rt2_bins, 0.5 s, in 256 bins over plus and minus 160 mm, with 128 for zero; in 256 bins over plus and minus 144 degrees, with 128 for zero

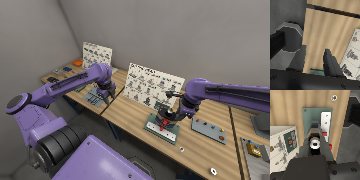R 430 -55 203, 0 0 -100, -98 -20 0, 25. L 335 335 200, 0 0 -100, 100 0 0, 42. Base. Camera 119 39 651, 59 33 -73, 49 -87 0

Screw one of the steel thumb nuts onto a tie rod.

0 128 128 128 128 128 128 147 128 128 128 128 128 128 141 128 128 128
